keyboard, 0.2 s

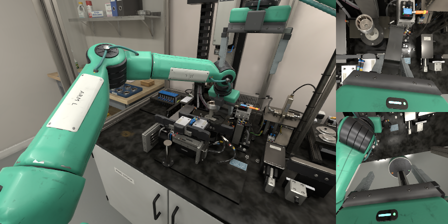R 199 87 393, 0 100 0, 83 0 -55, 110. L 253 329 595, 31 89 34, 72 1 -69, 46. Camera 585, 0 50 87, 100 0 0

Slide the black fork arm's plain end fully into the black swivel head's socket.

L> d38 f7 w6 q1 x10
